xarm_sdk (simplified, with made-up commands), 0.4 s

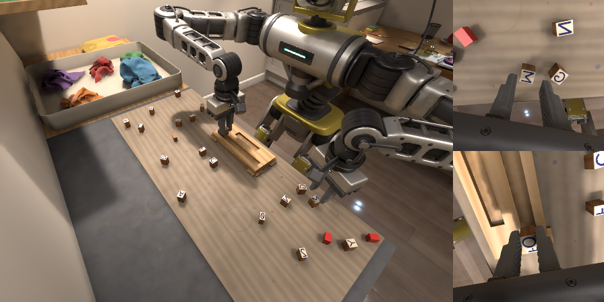R 314 -55 66, 0 0 -100, 100 1 0, 19. L 277 282 68, 0 -1 -100, -29 -96 0, 30. Base. Camera 640 348 513, -43 -53 -73, -78 62 2
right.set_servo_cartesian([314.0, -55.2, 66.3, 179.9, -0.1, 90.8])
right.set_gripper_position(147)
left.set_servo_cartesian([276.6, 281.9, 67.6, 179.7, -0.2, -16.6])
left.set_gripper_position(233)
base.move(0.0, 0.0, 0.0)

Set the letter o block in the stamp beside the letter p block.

right.set_servo_cartesian([314.9, -57.9, 62.7, 179.9, 0.0, 90.7])
right.set_gripper_position(0)
base.move(-0.1, -0.1, 0.0)
